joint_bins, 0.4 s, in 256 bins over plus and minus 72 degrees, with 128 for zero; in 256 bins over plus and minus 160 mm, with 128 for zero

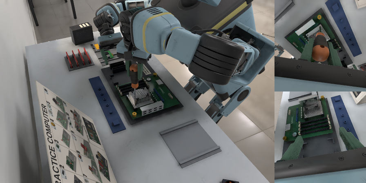R joints 79 65 -51 129 -69 56 -41, 397 -137 130, 0 82 -57, 100 1 0, 90. L joints 151 32 -101 117 116 -84 124, 405 102 213, 0 -1 -100, 68 -74 1, 31. Torso joints 359. Base. Camera 659 735 732, -29 -69 -66, -92 40 -2

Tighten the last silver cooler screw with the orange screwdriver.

128 128 128 128 128 128 128 209 129 128 126 128 129 129 146 0 128 128 128 128
